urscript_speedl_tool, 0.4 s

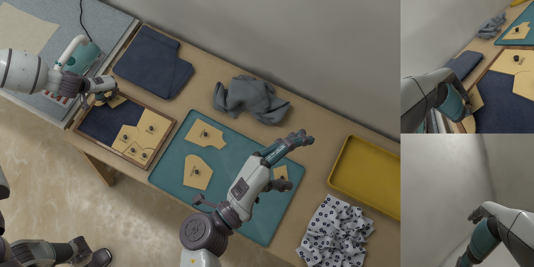R 211 914 281, 88 31 36, 9 -85 51, 119, tips 21 -14 152, 30 130 154, 6 130 154. L -366 1644 787, -1 100 0, -78 -1 -63, 0, tips 21 -44 153, 24 -76 154, 9 -55 79. Camera 2489, 1 93 36, 100 -1 0

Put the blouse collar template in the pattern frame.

speedl(in_tool([0.000, 0.000, 0.000, 0.00, 0.00, 0.00]), a=5) # right
rq_move(0) # right
set_thumb([0.000, 0.000, 0.000]) # right
set_index([0.000, 0.000, 0.000]) # right
set_middle([0.000, 0.000, 0.000]) # right
speedl(in_tool([0.003, 0.000, 0.017, 0.01, 0.03, 0.00]), a=5) # left
rq_move(255) # left
set_thumb([0.000, 0.000, 0.000]) # left
set_index([0.000, 0.000, 0.000]) # left
set_middle([0.000, 0.000, 0.000]) # left
